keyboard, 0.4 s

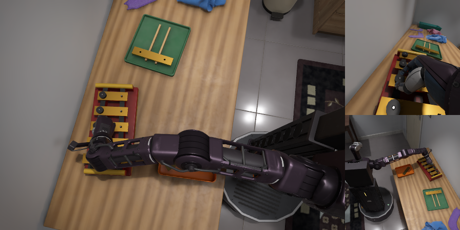R -277 808 169, -48 87 15, 28 -1 96, 11, tips 12 23 104, 14 55 106, 5 38 53, -8 36 47, -18 35 42. Base. Camera 892, -1 97 25, 100 1 0

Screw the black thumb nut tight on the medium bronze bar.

> a1 r1 w2 q28 l4 z4 thumb -4 -18 4 index -2 21 6
